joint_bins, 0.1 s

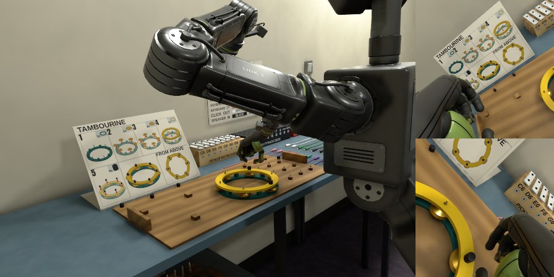R joints 84 38 -97 109 46 -67 72, 509 -97 60, 0 -1 -100, 98 19 0, 16, tips 17 25 106, 17 68 108, 7 44 71, -10 41 61, -21 39 56. L joints 129 59 -85 128 95 -94 69, 369 199 345, 0 0 -100, -100 1 0, 14, tips 18 -26 106, 17 -67 107, 6 -43 74, -10 -40 66, -21 -39 60. Torso joints 395. Base. Camera -251 824 439, 71 -66 -22, -69 -72 -7

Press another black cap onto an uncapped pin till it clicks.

131 138 127 128 131 130 125 39 128 128 128 128 128 128 128 128 128 128 128 128 128 128 128 128 128 128 128 128 128 128 38 128 128 128 128 128 128 128 128 128 128 128 128 128 128 128 127 128 128 128
